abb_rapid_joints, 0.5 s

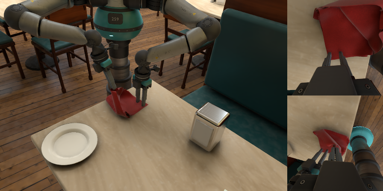R joints 83 34 -106 128 -109 60 -39, 269 12 854, -1 31 -95, -70 -68 -21, 2. L joints 80 47 -120 127 60 -65 47, 262 136 770, 0 -1 -100, -66 -75 1, 25. Torso joints 232. Camera 1052 160 1429, -79 -1 -62, -5 100 5
T_ROB_R: MoveAbsJ [83.1,34.3,-106.2,128.0,-109.0,60.1,-38.6], vmax, fine, tool0;
T_ROB_R: g_MoveTo 1.6;
T_ROB_L: MoveAbsJ [79.6,47.2,-119.9,126.6,59.8,-65.1,46.9], vmax, fine, tool0;
T_ROB_L: g_MoveTo 25.1;
Set_torso [232.5];

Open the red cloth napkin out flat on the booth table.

T_ROB_R: MoveAbsJ [83.0,34.3,-106.2,128.1,-109.0,60.1,-38.5], vmax, fine, tool0;
T_ROB_R: g_MoveTo 0.0;
T_ROB_L: MoveAbsJ [78.9,46.3,-119.8,127.4,58.9,-65.7,48.8], vmax, fine, tool0;
T_ROB_L: g_MoveTo 7.2;
